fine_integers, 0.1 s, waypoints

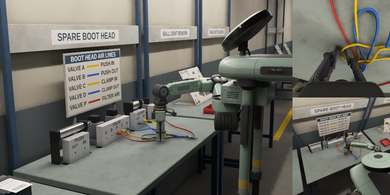R 583 -29 27, 0 0 -100, 41 -91 0, 26. Base. Camera -225 1637 576, 46 -87 -18, -88 -47 -2
58342,-2890,2704,-30692,-6534,-35,2618,0,0,0

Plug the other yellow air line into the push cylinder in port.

58343,-2892,2725,-30740,-6276,-40,43,-16,-10,2
